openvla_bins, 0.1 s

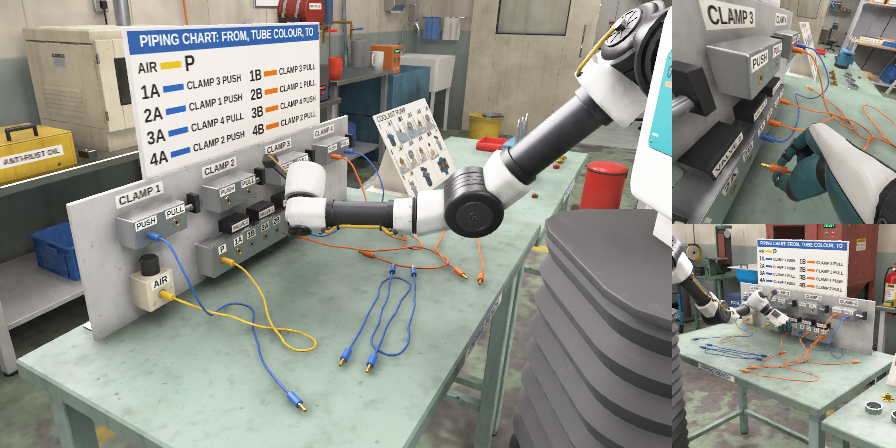R -90 21 1174, -40 72 57, 55 -31 78, 1, tips 16 36 124, 16 57 125, 7 45 62, -10 43 56, -22 42 51. Base. Camera 528, 1 -92 -38

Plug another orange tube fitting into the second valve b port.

126 127 129 128 131 129 0 128 128 128 128 128 128 128 128 128 128 128 128 128 128 128 128 128 128
